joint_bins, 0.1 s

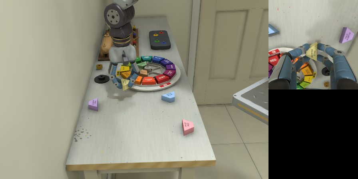R joints -29 52 100 0 28 -39, 722 275 66, 0 0 -100, 38 92 0, 18, tips 19 -17 146, 18 17 146, -18 16 146, -18 -17 146. Torso joints 520. Base. Camera 14 685 550, 71 -45 -54, -56 -83 -5

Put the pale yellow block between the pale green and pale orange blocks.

135 130 124 129 130 124 6 128 128 128 128 128 128 128 128 128 128 128 128 128 128 128 128
